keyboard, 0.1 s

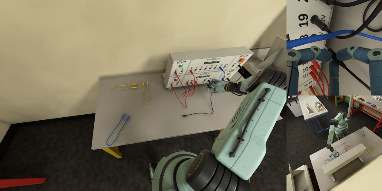R 553 698 592, -31 70 65, -16 63 -76, 10, tips 0 -13 132, 13 5 132, -11 6 133. Base. Head -9 54. Camera 762, 0 81 58, 100 0 0

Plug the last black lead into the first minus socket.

> a1 w2 x10
